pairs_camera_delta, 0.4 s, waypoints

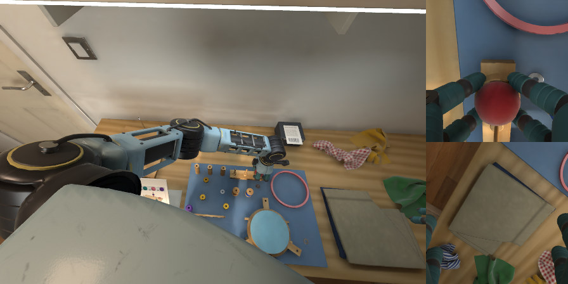R 541 226 362, 0 53 85, -52 -72 46, 112, tips 19 -66 131, 19 66 131, -19 66 131, -19 -66 131. L 209 139 734, 1 54 84, -7 84 -53, 19, tips 20 17 129, 19 -18 130, -19 -16 130, -19 17 131. Base. Head 29 57. Camera 750, 0 -54 -84

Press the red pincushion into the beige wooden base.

R: position x=+0 y=+0 z=+0 rotation rx=+0.0 ry=-0.1 rz=-0.1 index index_x=+0 index_y=+0 index_z=+0 middle middle_x=+0 middle_y=+0 middle_z=+0 ring ring_x=+0 ring_y=+0 ring_z=+0 | L: position x=-1 y=-26 z=-42 rotation rx=-0.1 ry=-0.1 rz=+0.7 grip=-16 thumb thumb_x=-1 thumb_y=-16 thumb_z=-7 index index_x=+0 index_y=+29 index_z=-15 middle middle_x=+0 middle_y=+32 middle_z=-19 ring ring_x=+0 ring_y=-34 ring_z=-20 | base forward=+0 left=+0 turn_left=+0.0 | head pan=+0.0 tilt=-0.1
